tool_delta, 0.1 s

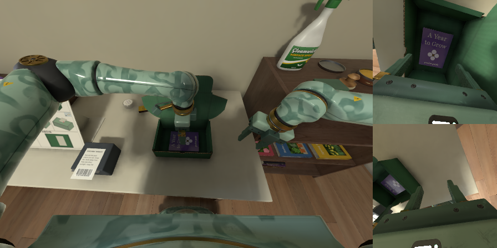R 232 406 212, -21 98 2, 90 20 -38, 60. L -11 421 277, 0 100 0, 4 0 100, 108. Base. Head 0 54. Camera 1315, 0 81 58, 100 0 0

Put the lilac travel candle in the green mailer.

R500500500 L528496497500500502500 B500500500 E501500
